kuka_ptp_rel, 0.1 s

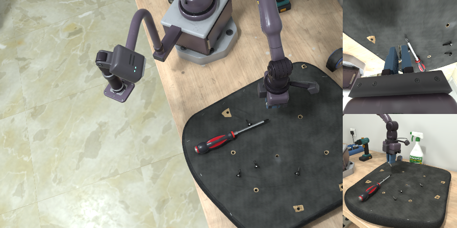R joints 7 42 -31 97 21 49 101, 365 -228 1038, -7 -4 -100, 53 -85 0, 11. Camera 595 -813 2228, -36 32 -88, 86 48 -18

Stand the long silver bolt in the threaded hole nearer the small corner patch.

PTP_REL {A1 -6.01, A2 0.85, A3 -2.41, A4 2.15, A5 -3.44, A6 1.68, A7 5.33}
GRIP(0.0)
